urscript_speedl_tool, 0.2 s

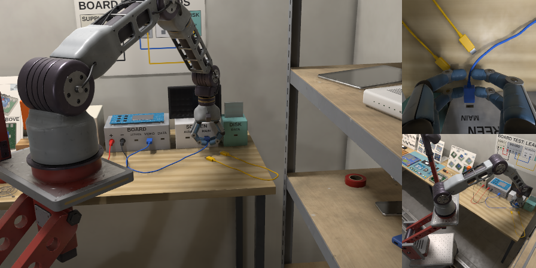R 7 599 1613, 0 100 0, -100 0 -8, 6, tips 19 -11 131, 18 11 131, -18 16 132, -18 -16 132. Base. Camera 1437, -1 33 94, 100 3 0

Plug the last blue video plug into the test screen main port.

speedl(in_tool([-0.020, -0.002, -0.002, 0.00, 0.00, 0.00]), a=5)
rq_move(243)
set_thumb([0.000, 0.000, 0.000])
set_index([0.000, 0.000, 0.000])
set_middle([0.000, -0.005, -0.005])
set_ring([0.000, 0.006, -0.005])
set_base([0.000, 0.000, 0.00])
